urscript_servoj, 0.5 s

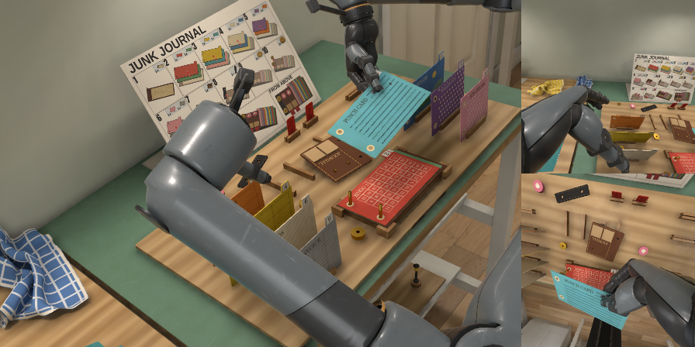R joints 63 52 -49 81 -67 104 -96, 467 -55 985, -73 61 -32, 25 -19 -95, 0, tips 17 42 123, 24 54 125, 6 53 124, -13 51 120. L joints 11 74 25 91 -82 87 -154, 503 377 1087, -2 -61 -79, -98 -12 12, 96, tips 17 13 122, 29 -106 123, 6 -107 125, -18 -107 121. Torso joints 556. Base. Camera 58 865 1581, 49 -63 -61, -84 -52 -14
servoj([1.1073, 0.9025, -0.8578, 1.4181, -1.1747, 1.8155, -1.6677]) # right
rq_move(255) # right
set_thumb([0.017, 0.042, 0.123]) # right
set_index([0.024, 0.054, 0.125]) # right
set_middle([0.006, 0.053, 0.124]) # right
set_ring([-0.013, 0.051, 0.120]) # right
servoj([0.1855, 1.2876, 0.4348, 1.5837, -1.4277, 1.5148, -2.6949]) # left
rq_move(0) # left
set_thumb([0.017, 0.013, 0.122]) # left
set_index([0.029, -0.106, 0.123]) # left
set_middle([0.006, -0.107, 0.125]) # left
set_ring([-0.018, -0.107, 0.121]) # left
set_torso([0.556])
set_base([0.000, 0.000, 0.0000])

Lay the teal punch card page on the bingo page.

servoj([1.0375, 0.7854, -0.9144, 1.4022, -1.1281, 1.7726, -1.5767]) # right
set_thumb([0.024, 0.079, 0.102]) # right
set_index([0.022, 0.030, 0.113]) # right
set_middle([0.006, 0.045, 0.120]) # right
set_ring([-0.012, 0.045, 0.118]) # right
